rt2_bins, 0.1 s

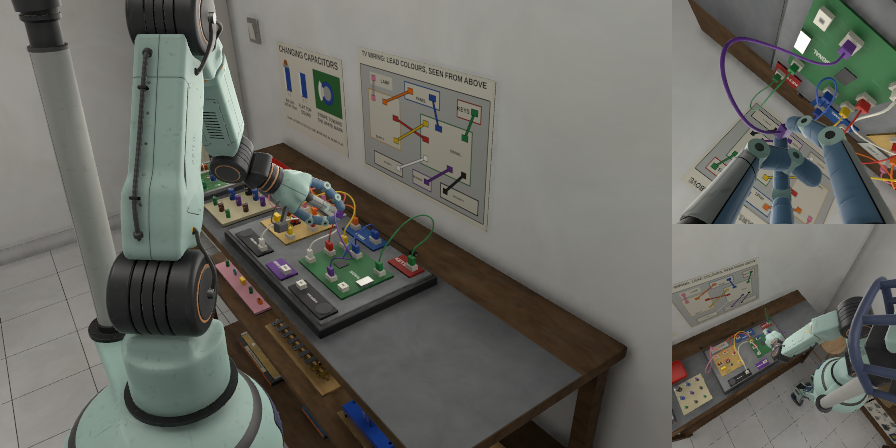R 411 241 193, 73 -24 -63, 10 96 -25, 21, tips 0 28 102, 13 4 148, -14 3 147. Base. Camera -115 -676 758, 43 76 -49, 84 -53 -8

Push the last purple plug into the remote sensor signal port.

0 124 135 125 113 132 148 243 128 128 128 128 128 128 128 128 128 128 128 128
